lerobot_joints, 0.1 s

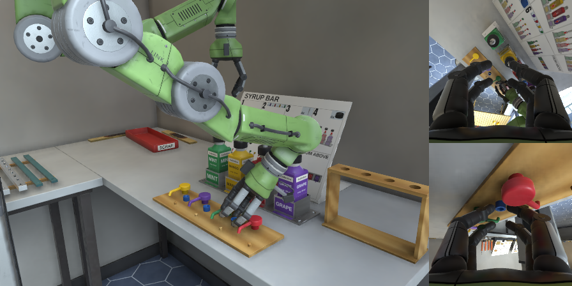R joints -2 3 41 30 159 129 -95, 390 -81 834, -49 40 -78, -64 -77 0, 20, tips 18 -17 146, 18 19 147, -18 17 146, -18 -17 146. L joints -10 -6 85 36 116 153 -87, 523 119 1100, 0 0 -100, 84 -54 0, 29, tips 19 22 146, 18 -23 147, -18 -22 147, -18 22 146. Torso joints 834. Base. Camera -41 -700 1220, 51 82 -27, 84 -54 -3
{"right_j1.pos": -2.2, "right_j2.pos": 2.5, "right_j3.pos": 40.9, "right_j4.pos": 29.6, "right_j5.pos": 159.1, "right_j6.pos": 128.7, "right_j7.pos": -95.5, "right_grip.pos": 16, "right_thumb_x.pos": 18.1, "right_thumb_y.pos": -16.9, "right_thumb_z.pos": 146.3, "right_index_x.pos": 18.4, "right_index_y.pos": 18.7, "right_index_z.pos": 146.6, "right_middle_x.pos": -18.4, "right_middle_y.pos": 17.0, "right_middle_z.pos": 146.4, "right_ring_x.pos": -18.4, "right_ring_y.pos": -17.2, "right_ring_z.pos": 146.3, "left_j1.pos": -10.0, "left_j2.pos": -5.5, "left_j3.pos": 84.7, "left_j4.pos": 35.7, "left_j5.pos": 115.7, "left_j6.pos": 153.2, "left_j7.pos": -87.0, "left_grip.pos": 23, "left_thumb_x.pos": 18.7, "left_thumb_y.pos": 22.2, "left_thumb_z.pos": 146.5, "left_index_x.pos": 18.4, "left_index_y.pos": -22.6, "left_index_z.pos": 146.9, "left_middle_x.pos": -18.4, "left_middle_y.pos": -22.1, "left_middle_z.pos": 146.7, "left_ring_x.pos": -18.4, "left_ring_y.pos": 22.2, "left_ring_z.pos": 146.4, "t1.pos": 833.8, "forward.pos": 0.0, "left.pos": 0.0, "turn_left.pos": 0.0}

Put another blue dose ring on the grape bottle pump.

{"right_j1.pos": -2.3, "right_j2.pos": 2.6, "right_j3.pos": 40.7, "right_j4.pos": 29.5, "right_j5.pos": 159.2, "right_j6.pos": 128.5, "right_j7.pos": -95.5, "right_grip.pos": 12, "right_thumb_x.pos": 18.1, "right_thumb_y.pos": -16.2, "right_thumb_z.pos": 145.8, "right_index_x.pos": 18.4, "right_index_y.pos": 14.7, "right_index_z.pos": 145.6, "right_middle_x.pos": -18.4, "right_middle_y.pos": 14.0, "right_middle_z.pos": 145.4, "right_ring_x.pos": -18.4, "right_ring_y.pos": -15.2, "right_ring_z.pos": 145.3, "left_j1.pos": -10.0, "left_j2.pos": -5.4, "left_j3.pos": 84.6, "left_j4.pos": 35.6, "left_j5.pos": 115.7, "left_j6.pos": 153.1, "left_j7.pos": -87.0, "left_grip.pos": 23, "left_thumb_x.pos": 18.7, "left_thumb_y.pos": 22.1, "left_thumb_z.pos": 146.5, "left_index_x.pos": 18.4, "left_index_y.pos": -22.0, "left_index_z.pos": 146.9, "left_middle_x.pos": -18.4, "left_middle_y.pos": -22.4, "left_middle_z.pos": 146.8, "left_ring_x.pos": -18.4, "left_ring_y.pos": 22.4, "left_ring_z.pos": 146.5, "t1.pos": 833.6, "forward.pos": 0.2, "left.pos": 0.1, "turn_left.pos": 0.0}
